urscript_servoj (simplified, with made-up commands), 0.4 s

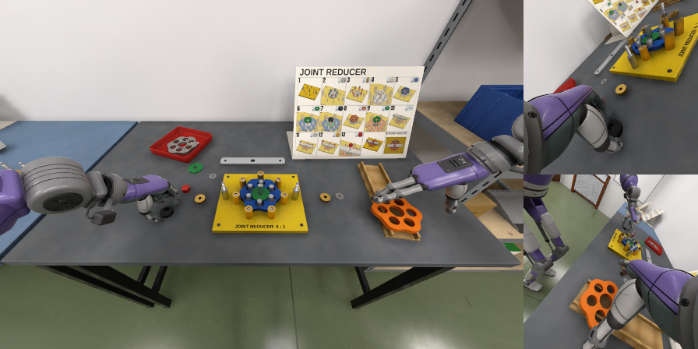R joints 109 82 -84 94 123 -77 -78, 427 -367 70, -1 -2 -100, 11 99 -2, 96, tips 25 -25 118, 27 143 98, 4 133 118, -10 35 63. L joints 134 80 -124 125 64 -38 27, 451 260 15, 0 0 -100, -88 48 0, 28, tips 15 -17 125, 15 -76 126, 6 -43 74, -10 -40 66. Torso joints 386. Base. Head 0 45. Camera 182 0 418, 71 0 -71, 0 -100 0
right: servoj([1.9015, 1.4351, -1.4579, 1.6403, 2.1488, -1.3362, -1.3533])
right: rq_move(0)
right: set_thumb([0.025, -0.025, 0.118])
right: set_index([0.027, 0.143, 0.098])
right: set_middle([0.004, 0.133, 0.118])
right: set_ring([-0.010, 0.035, 0.063])
left: servoj([2.3468, 1.3976, -2.1702, 2.1749, 1.1167, -0.6594, 0.4647])
left: rq_move(181)
left: set_thumb([0.015, -0.017, 0.125])
left: set_index([0.015, -0.076, 0.126])
left: set_middle([0.006, -0.043, 0.074])
left: set_ring([-0.010, -0.040, 0.066])
set_torso([0.386])
set_base([0.000, 0.000, 0.0000])
set_head([-0.0007, 0.7850])

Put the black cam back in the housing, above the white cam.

right: set_thumb([0.026, -0.025, 0.118])
right: set_index([0.027, 0.144, 0.096])
right: set_ring([-0.010, 0.035, 0.064])
left: servoj([2.3462, 1.3979, -2.1701, 2.1749, 1.1152, -0.6583, 0.4655])
left: rq_move(204)
left: set_thumb([0.015, -0.023, 0.125])
left: set_index([0.015, -0.071, 0.126])
set_head([0.0014, 0.7839])
